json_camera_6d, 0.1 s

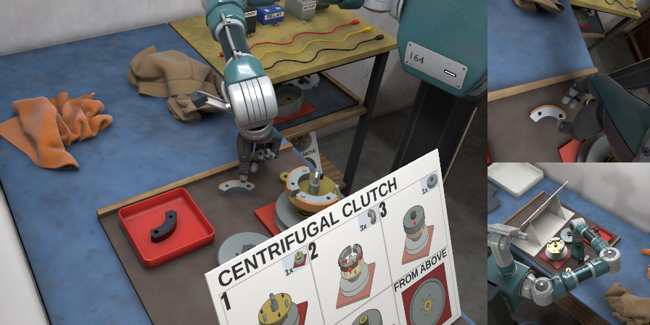R 7 16 1011, -13 86 49, 30 -44 85, 28, tips 15 25 124, 23 68 126, 6 69 125, -10 40 66, -22 39 60. Base. Camera 743, 6 -75 -66
{"arm": {"position": [0.007, 0.016, 1.011], "rotation": [-0.947, -0.251, 0.200, 0.296, -0.439, 0.848], "gripper": 0.028, "thumb": [0.015, 0.025, 0.124], "index": [0.023, 0.068, 0.126], "middle": [0.006, 0.069, 0.125], "ring": [-0.010, 0.040, 0.066], "little": [-0.022, 0.039, 0.060]}, "base": [0.000, 0.000, 0.000]}

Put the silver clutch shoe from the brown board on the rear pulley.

{"arm": {"position": [0.005, 0.024, 1.016], "rotation": [-0.947, -0.252, 0.201, 0.297, -0.439, 0.848], "gripper": 0.029, "thumb": [0.015, 0.025, 0.125], "index": [0.023, 0.069, 0.126], "middle": [0.006, 0.069, 0.125], "ring": [-0.010, 0.040, 0.066], "little": [-0.021, 0.039, 0.060]}, "base": [0.000, 0.000, 0.000]}
